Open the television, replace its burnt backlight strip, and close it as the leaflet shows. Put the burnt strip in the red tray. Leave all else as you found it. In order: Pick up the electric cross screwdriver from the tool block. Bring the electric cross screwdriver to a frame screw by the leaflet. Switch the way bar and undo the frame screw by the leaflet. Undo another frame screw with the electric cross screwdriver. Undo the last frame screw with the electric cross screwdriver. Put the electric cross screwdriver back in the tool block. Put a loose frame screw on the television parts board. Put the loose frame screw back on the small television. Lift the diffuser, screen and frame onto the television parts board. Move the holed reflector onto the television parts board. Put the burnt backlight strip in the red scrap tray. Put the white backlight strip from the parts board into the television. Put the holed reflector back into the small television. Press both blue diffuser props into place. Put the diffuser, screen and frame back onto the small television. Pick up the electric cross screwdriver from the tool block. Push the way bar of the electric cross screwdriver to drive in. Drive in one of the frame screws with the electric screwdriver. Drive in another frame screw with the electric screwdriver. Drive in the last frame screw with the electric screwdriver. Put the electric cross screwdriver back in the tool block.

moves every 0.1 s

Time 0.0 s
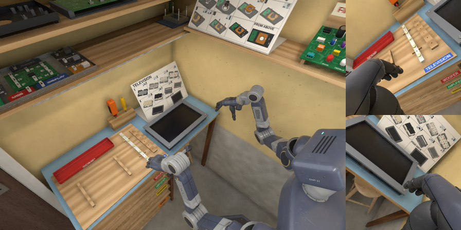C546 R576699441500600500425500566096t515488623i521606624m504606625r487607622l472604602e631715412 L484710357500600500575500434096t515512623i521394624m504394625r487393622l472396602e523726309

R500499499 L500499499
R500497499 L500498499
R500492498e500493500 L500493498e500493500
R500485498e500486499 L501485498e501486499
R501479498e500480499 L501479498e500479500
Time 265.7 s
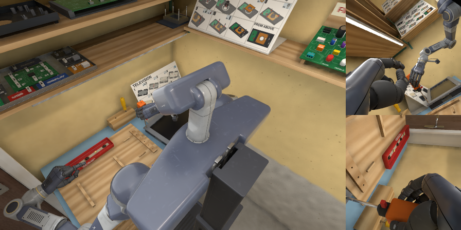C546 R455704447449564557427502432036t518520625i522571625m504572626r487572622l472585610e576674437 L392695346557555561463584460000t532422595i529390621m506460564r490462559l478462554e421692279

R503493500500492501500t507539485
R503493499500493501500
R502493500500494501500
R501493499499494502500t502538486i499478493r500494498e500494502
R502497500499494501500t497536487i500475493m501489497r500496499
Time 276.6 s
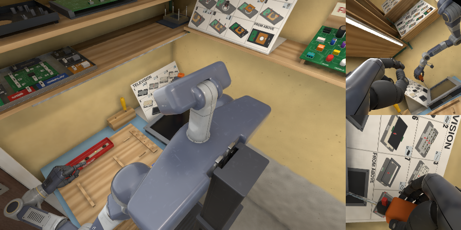C546 R511703517521557579403503523035t521522624i521573625m503571626r487570621l472585610e589675427 L393695346557555561463584460000t532422595i529390621m506460564r490462559l478462554e421692279

R502496497500495501500
R502496498500496501500t496535487i500475493m501489496r500497499
hold
hold
Rt495536487
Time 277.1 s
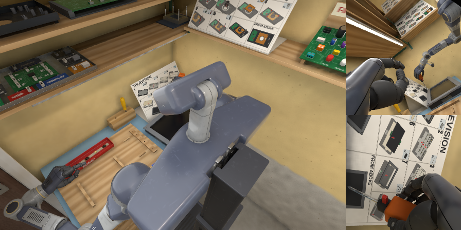C546 R511702517516557580402502518035t522522624i522573626m504571626r487569621l472585610e591672427 L393695346557555561463584460000t532422595i529390621m506460564r490462559l478462554e421692279

R501495499
R502492498500501500500t494536487
R508490492501505499500
R516491485501510499500
R525492478501519499500
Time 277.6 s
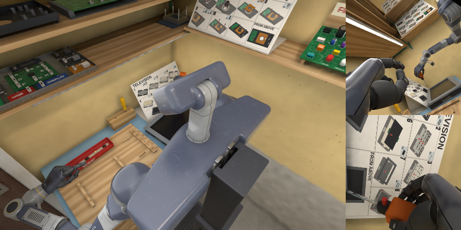C546 R514699514522557579403503525036t518521625i522572626m504571626r487570621l472585610e592675425 L393695346557555561463584460000t532422595i529390621m506460564r490462559l478462554e421692279

R530493474502528498500e491529486
R532495474503534498500t498537486i498478493r501496499e484526493
R531497476503535498500
R529499476502536498500
R528499475502536498500
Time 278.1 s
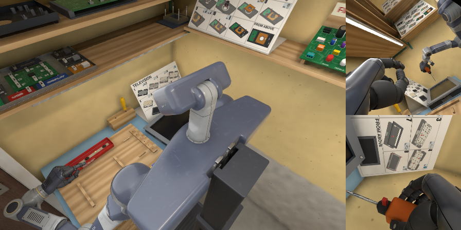C546 R533698500565553554434503575036t517521625i521572626m504571626r487571621l472585610e584688421 L393695346557555561463584460000t532422595i529390621m506460564r490462559l478462554e421692279

R529499476502535498500
R530500478502533497500t497537486
R527503480502526497500e490502505
R524506482501518498500
R519507485500510499500
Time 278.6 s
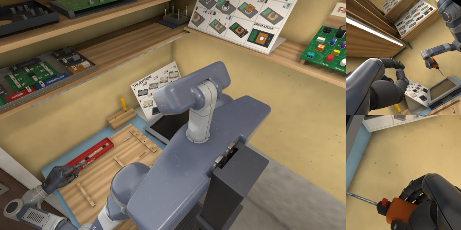C546 R548699488585550516481501598036t515521625i521572625m504572626r487571621l472585610e577692422 L393695346557555561463584460000t532422595i529390621m506460564r490462559l478462554e421692279

R513507488
R506504493
hold
R500499499
hold
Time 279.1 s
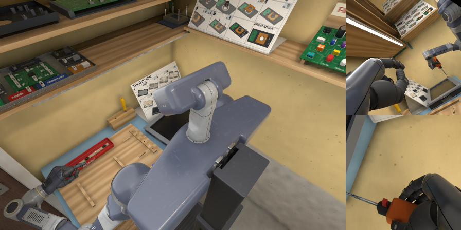C546 R551701484586550513484501599036t515521625i521572625m504572626r487572621l472585610e579693419 L393695346557555561463584460000t532422595i529390621m506460564r490462559l478462554e421692279

hold
hold
R501499499
R502499500
hold
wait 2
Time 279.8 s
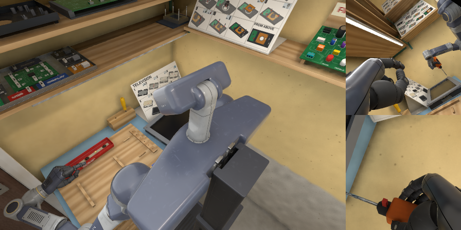C546 R552701485586550513484502599036t515521625i521572625m504572626r487572621l472585610e579693419 L393695346557555561463584460000t532422595i529390621m506460564r490462559l478462554e421692279

R496500496
R492502494
R492502494
R495501496
R500501498
